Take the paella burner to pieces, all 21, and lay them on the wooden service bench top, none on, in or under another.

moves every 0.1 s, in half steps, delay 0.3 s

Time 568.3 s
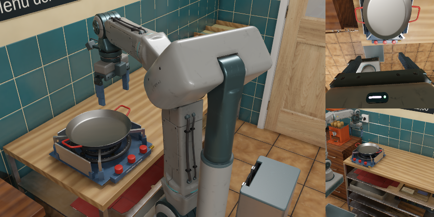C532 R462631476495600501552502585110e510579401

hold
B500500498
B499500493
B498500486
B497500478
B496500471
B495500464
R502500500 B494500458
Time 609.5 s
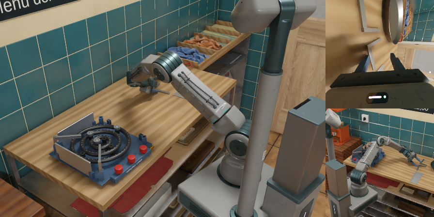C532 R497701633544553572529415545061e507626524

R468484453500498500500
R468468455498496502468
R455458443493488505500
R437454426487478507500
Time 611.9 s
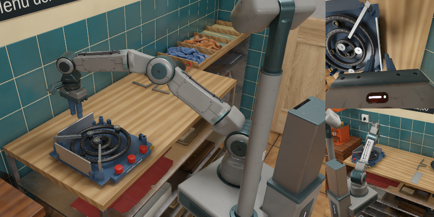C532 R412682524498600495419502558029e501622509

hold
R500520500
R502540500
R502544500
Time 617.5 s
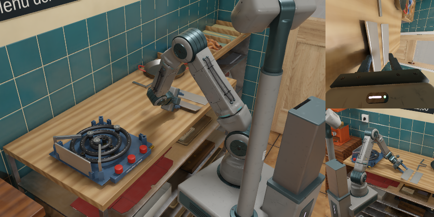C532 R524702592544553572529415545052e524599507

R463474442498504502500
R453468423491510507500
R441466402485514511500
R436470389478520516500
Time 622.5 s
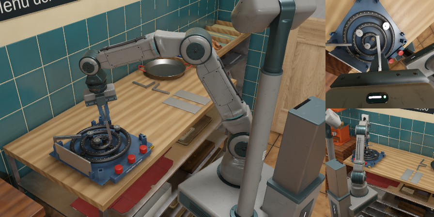C532 R450669505511599508595487528007e528592486

R513510634515474471500
R513512636517474471500
R513514638517474471500
R513516640519474474500
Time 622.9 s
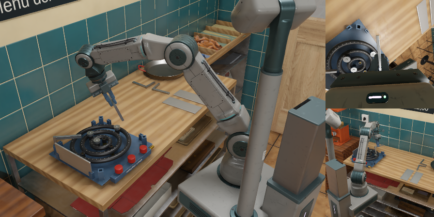C532 R453671538532592522581462544007e515603498

R510520642521474474500
R511522640522474476500
R509526637524474476500
R509530635524474478500
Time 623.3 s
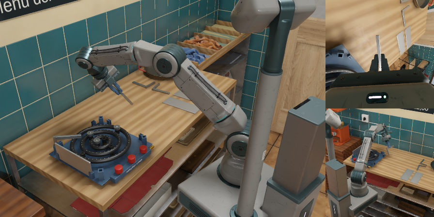C532 R456674569544580540562441552007e506615507

R509534635524474480500
R509540634522476484500
R510548628519480488500
R507558613515486491500
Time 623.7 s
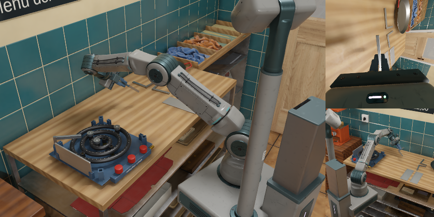C532 R458680599547564561541423550007e501628516

R505566591509490495500
R499566554506494499500
R496558522
R494534503
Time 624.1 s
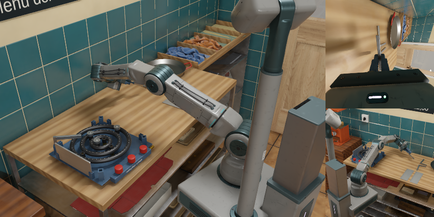C532 R461693623545554571529416546007e499644526

R498510500500500500540
R498500498500500500540
R498500498500500500536
hold
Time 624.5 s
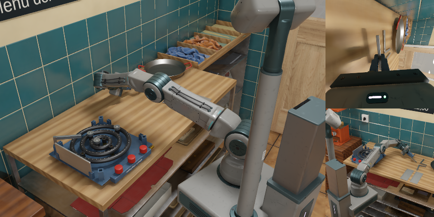C532 R460701626544553572529415545025e498651528

hold
hold
hold
hold
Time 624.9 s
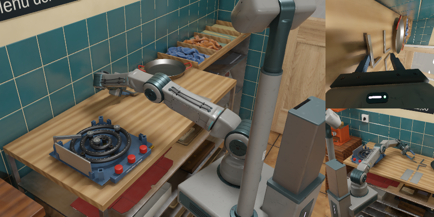C532 R460700626544553572529415545061e498651528

R488500481
R474498461500500500469
R465484442498498502500e495472473
R465470430496496504500
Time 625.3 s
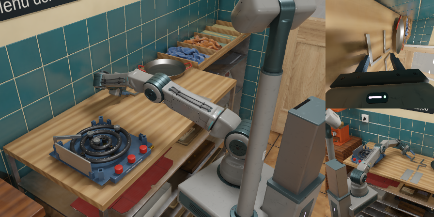C532 R459701625544553572529415545061e497651527

R459464408489490507500
R447470386479484510500
R442472376470478515500
R442476374466472517500
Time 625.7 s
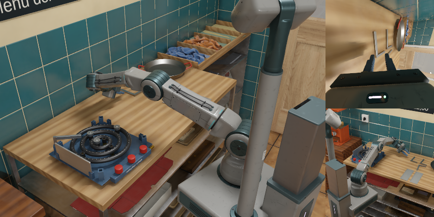C532 R450696609539557572529418549030e496640519

R444480370462470516500
R447482366460472514500
R446482368459472512500
R446480370459470510500
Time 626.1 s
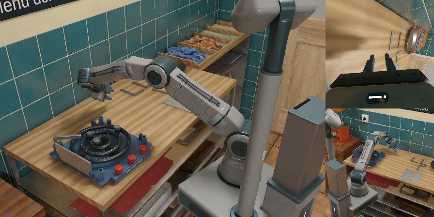C532 R437691581518577562526436572030e502622509

R448482370459470508500
R451486367457470506500
R449488364457472504500
R449490364458472500500
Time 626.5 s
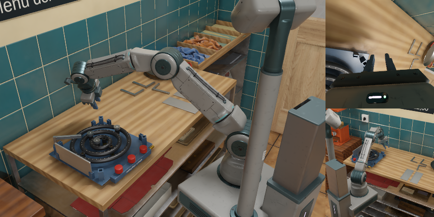C532 R426687552501592538511462592030e506614505

R449488360462474498500
R451488359470478499500
R454486371480486500500
R462486396486492499500
